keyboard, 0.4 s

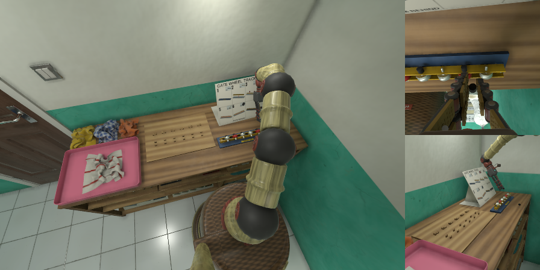R 388 818 624, 13 83 -55, 97 1 24, 14. Base. Camera 934, 0 86 52, 100 0 0

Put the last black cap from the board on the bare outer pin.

> d27 f27 w10 k2 l1 x4
